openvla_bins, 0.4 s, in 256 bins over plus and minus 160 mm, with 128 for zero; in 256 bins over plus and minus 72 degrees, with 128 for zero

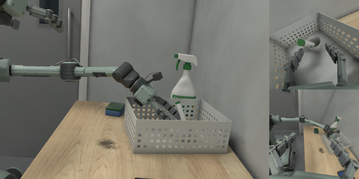R -240 -156 711, 23 21 95, 96 13 -26, 116. L 141 102 968, 74 67 -7, -28 21 -94, 80. Camera 393, 8 -97 -24

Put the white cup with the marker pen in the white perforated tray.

128 128 128 128 128 128 255 83 78 130 128 128 128 175
